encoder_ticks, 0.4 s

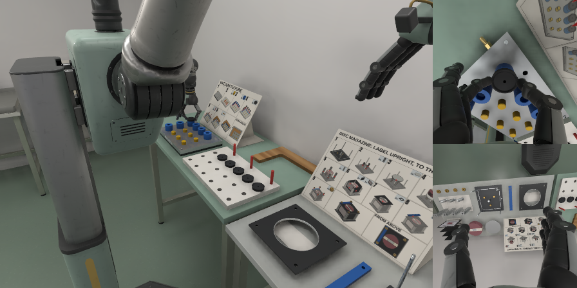R joints -3 145 -3 88 -84 55 1, 402 -537 499, 0 0 -100, 0 100 0, 126, tips 0 -75 145, 23 74 147, 0 74 147, -23 74 147. L joints 90 55 -125 48 -63 23 -137, 539 623 61, 0 0 -100, 71 -71 0, 43, tips 0 31 145, 23 -78 145, 0 -30 146, -23 -78 145. Torso joints 847. Base. Camera -68 -729 622, 45 77 -45, 87 -50 1
2012,3692,2014,3051,1092,2670,2064,126,0,-75,145,23,74,147,0,74,147,-23,74,147,3073,2675,631,2588,1331,2305,489,43,0,31,145,23,-78,145,0,-30,146,-23,-78,145,847,0,0,2048

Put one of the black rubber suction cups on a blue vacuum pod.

2010,3693,2015,3050,1092,2670,2064,126,0,-75,145,23,74,147,0,74,147,-23,74,147,3070,2671,630,2583,1332,2309,488,45,0,32,145,23,-78,145,0,-32,146,-23,-77,145,846,0,0,2048
